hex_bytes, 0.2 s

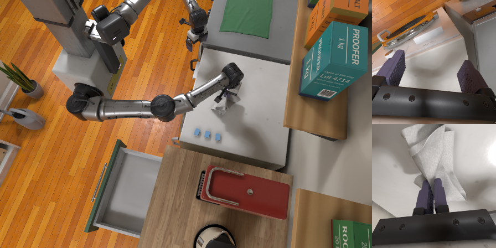R 204 1053 535, 5 100 -2, -90 5 44, 6. L 55 1064 845, 0 100 0, 76 0 65, 94. Base. Camera 2036, 0 94 33, 100 0 0

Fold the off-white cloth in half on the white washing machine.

81A7A281E972801802EF1800800800800800800000800800800
